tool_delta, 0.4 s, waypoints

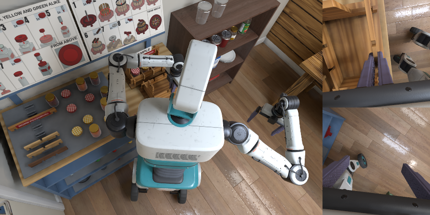R 620 1046 477, 0 100 0, 84 0 -54, 128. L 151 1115 736, 0 100 0, 53 0 -85, 8. Base. Camera 2054, 7 88 48, 100 -8 0

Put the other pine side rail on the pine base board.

R500500500 L499501505500500499492 B500500500
